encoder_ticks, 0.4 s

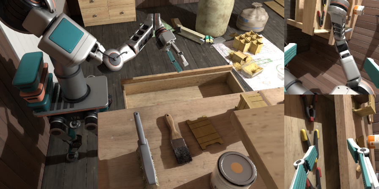R joints 44 11 -53 79 44 -151 73, 650 -299 208, 37 -77 -53, 12 -52 84, 72. L joints 62 57 -48 122 -84 74 -144, 441 110 469, 0 -85 -53, 0 -53 85, 144. Torso joints 367. Camera 365 -1098 884, 7 69 -72, 99 -15 -4
2548,2175,1444,2949,2547,327,2879,72,2758,2697,1498,3432,1093,2884,415,144,367

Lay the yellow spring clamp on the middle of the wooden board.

2543,2229,1567,2979,2677,376,2831,72,2759,2697,1498,3432,1093,2885,416,144,367
